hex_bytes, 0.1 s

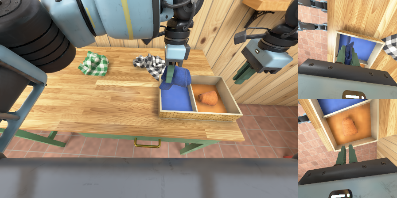R 334 261 272, 0 100 0, 11 0 99, 10. L 74 259 278, -1 98 -17, 9 17 98, 14. Base. Head 0 55. Camera 1242, 0 82 57, 100 0 0

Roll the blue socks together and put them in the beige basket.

800800800800800800E8B800800800800800800E938007D3800800800
